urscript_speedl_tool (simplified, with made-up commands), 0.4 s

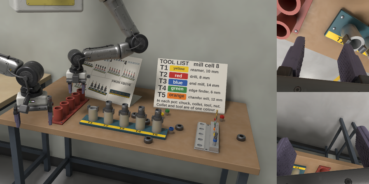R -332 496 894, 0 100 0, -96 0 -27, 94. L -281 572 1377, 0 100 0, 100 0 7, 53. Base. Camera 736, 2 38 93, 100 -6 0

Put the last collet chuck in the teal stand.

right: speedl(in_tool([0.000, 0.000, 0.000, 0.00, 0.00, 0.00]), a=5)
right: rq_move(0)
left: speedl(in_tool([0.100, -0.258, 0.046, -0.01, 0.00, -0.64]), a=5)
left: rq_move(111)
set_base([0.000, 0.000, 0.000])
